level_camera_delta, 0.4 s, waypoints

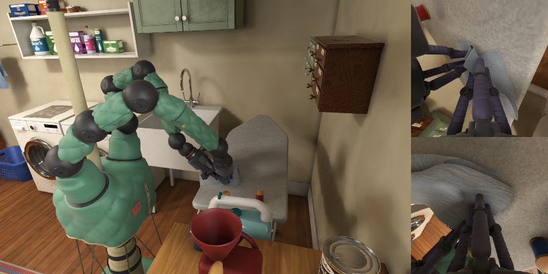R 71 641 931, 18 88 43, 81 12 -58, 16. L 22 630 941, 69 72 -8, -72 69 -5, 12. Camera 1544, -2 42 91, 100 5 0

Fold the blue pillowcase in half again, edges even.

R500504501500500500501 L476495504500500500516
